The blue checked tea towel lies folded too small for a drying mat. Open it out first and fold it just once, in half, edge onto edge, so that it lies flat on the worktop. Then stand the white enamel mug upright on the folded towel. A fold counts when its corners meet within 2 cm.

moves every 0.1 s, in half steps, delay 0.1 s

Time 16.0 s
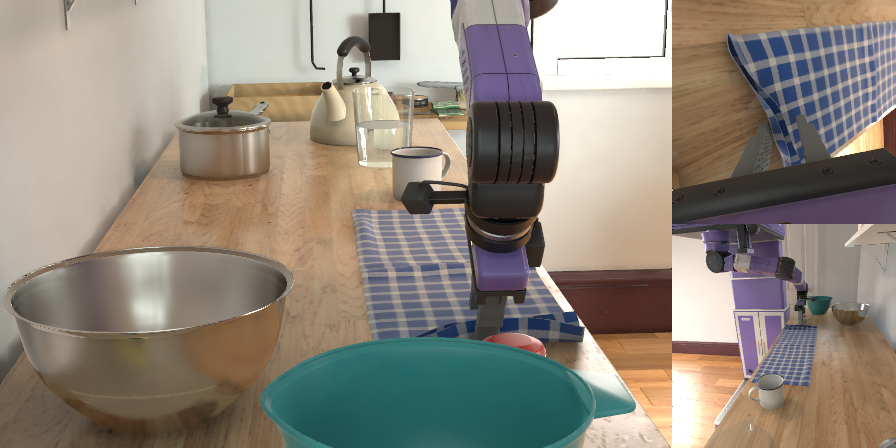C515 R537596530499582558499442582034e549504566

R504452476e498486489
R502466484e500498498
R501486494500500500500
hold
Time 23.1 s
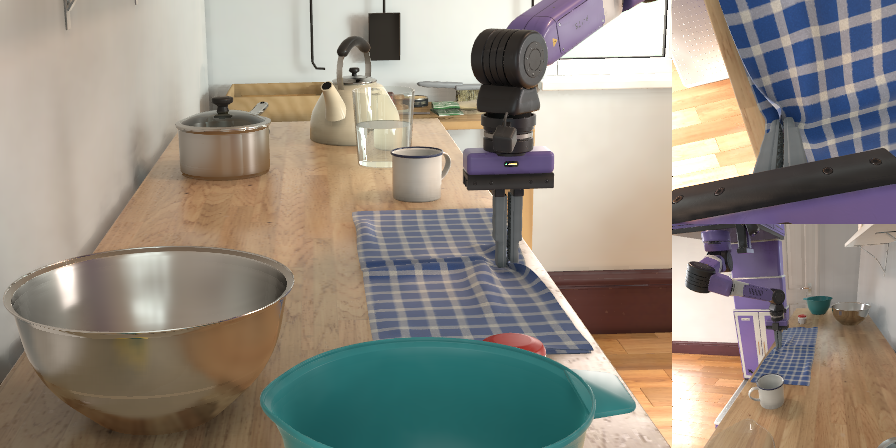C515 R555603603500600500400500498004e616506654

R492464500
R482438500502500500495
R469416499501500502500
R457406498
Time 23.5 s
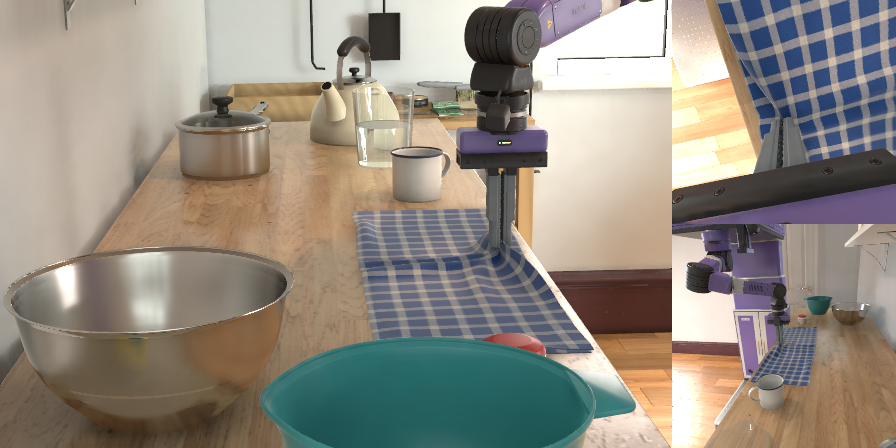C515 R550591603500600500400500498002e615503655

R445406497499500504500
R435414499501500504500
R426422499501500504500
R418430497501500506500
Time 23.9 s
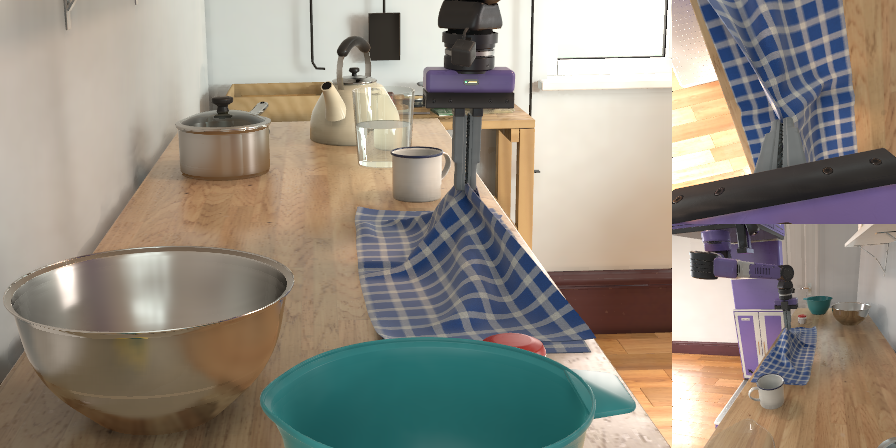C515 R536573603497600501400497498002e607492652

R412440497502500507500
R406452498502500507500
R400464496502500509500
R396478497502500509500
